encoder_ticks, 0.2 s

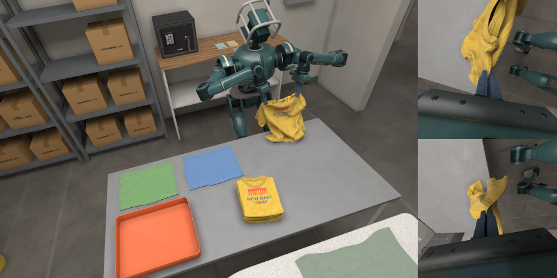R joints 94 39 -69 121 -83 94 -8, 381 -86 1021, 17 22 -96, -99 0 -17, 3. L joints 95 46 -70 123 -81 93 -10, 378 115 1022, 18 -22 -96, -98 -4 -17, 4. Torso joints 322. Base. Camera 1418 -637 1818, -72 14 -68, 27 96 -9
3119,2497,1259,3421,1103,3123,1953,3,3133,2570,1251,3453,1124,3107,1938,4,322,0,0,2048

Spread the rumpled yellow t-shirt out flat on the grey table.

3119,2497,1258,3420,1102,3123,1951,0,3132,2570,1250,3451,1123,3106,1936,0,322,-43,0,2048
